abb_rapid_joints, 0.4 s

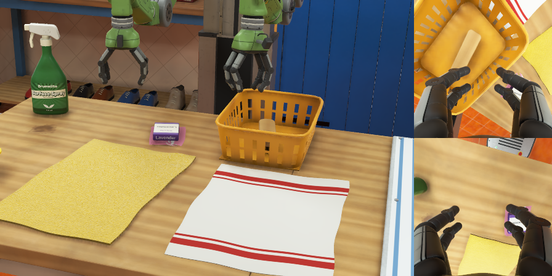R joints -2 -1 57 63 105 165 3, 523 -179 132, 0 0 -100, -24 97 1, 84, tips 18 -50 146, 18 50 147, -18 50 147, -18 -51 146. L joints -1 -6 76 46 127 138 -100, 561 191 163, 14 0 -99, 66 -74 9, 46, tips 18 31 147, 18 -31 146, -18 -31 147, -18 31 146. Torso joints 779. Camera 2175 548 685, -89 -26 -38, -29 96 3
T_ROB_R: MoveAbsJ [-2.3,-1.2,56.8,62.7,104.9,165.1,3.2], vmax, fine, tool0;
T_ROB_R: g_MoveTo 84.5;
T_ROB_R: Set_thumb [18.2,-50.4,146.3];
T_ROB_R: Set_index [18.4,50.1,146.5];
T_ROB_R: Set_middle [-18.4,50.0,146.5];
T_ROB_R: Set_ring [-18.4,-50.5,146.4];
T_ROB_L: MoveAbsJ [-0.8,-5.9,75.7,46.0,127.5,137.9,-99.6], vmax, fine, tool0;
T_ROB_L: g_MoveTo 45.9;
T_ROB_L: Set_thumb [18.4,30.9,146.6];
T_ROB_L: Set_index [18.4,-31.0,146.4];
T_ROB_L: Set_middle [-18.4,-31.2,146.7];
T_ROB_L: Set_ring [-18.4,30.8,146.4];
Set_torso [778.6];

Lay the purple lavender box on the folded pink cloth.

Stop;
